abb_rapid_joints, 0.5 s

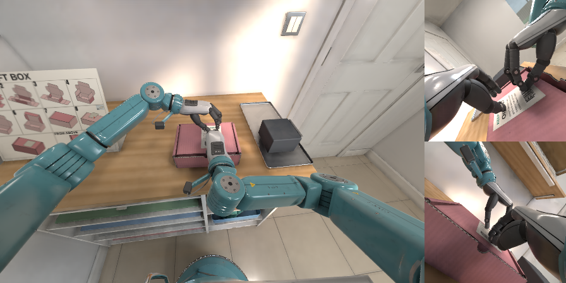R joints 56 18 -81 125 -30 -100 74, 491 -18 86, 67 1 -74, 74 1 67, 0, tips 15 45 121, 21 53 124, 5 53 123. L joints 73 21 -57 72 112 -59 -59, 556 -25 104, 0 -50 -87, -1 87 -50, 23, tips 11 -21 126, 21 -59 126, 4 -60 126. Torso joints 258. Base. Camera 166 -3 451, 67 -3 -74, -4 -100 0
T_ROB_R: MoveAbsJ [55.8,18.0,-81.1,124.8,-30.3,-99.7,74.2], vmax, fine, tool0;
T_ROB_R: g_MoveTo 0.0;
T_ROB_R: Set_thumb [15.0,44.9,121.3];
T_ROB_R: Set_index [20.7,53.3,124.0];
T_ROB_R: Set_middle [4.5,52.9,123.4];
T_ROB_L: MoveAbsJ [72.7,20.9,-57.3,72.5,112.5,-58.8,-58.9], vmax, fine, tool0;
T_ROB_L: g_MoveTo 23.1;
T_ROB_L: Set_thumb [11.4,-21.3,126.1];
T_ROB_L: Set_index [20.7,-59.1,125.7];
T_ROB_L: Set_middle [4.2,-59.9,125.5];
Set_torso [258.3];
Set_base [0.0,0.0,0.0];

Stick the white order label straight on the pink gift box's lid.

T_ROB_R: MoveAbsJ [55.6,18.4,-81.0,124.9,-29.9,-98.9,74.4], vmax, fine, tool0;
T_ROB_R: g_MoveTo 8.5;
T_ROB_R: Set_thumb [15.2,32.9,125.0];
T_ROB_R: Set_index [20.9,57.2,125.9];
T_ROB_R: Set_middle [3.6,57.1,125.5];
T_ROB_L: MoveAbsJ [72.7,17.8,-56.0,65.2,112.8,-60.9,-63.5], vmax, fine, tool0;
T_ROB_L: g_MoveTo 17.9;
T_ROB_L: Set_thumb [12.6,-27.2,124.9];
T_ROB_L: Set_index [20.7,-59.0,125.7];
T_ROB_L: Set_middle [4.3,-59.8,125.6];
Set_base [0.0,-0.2,0.0];
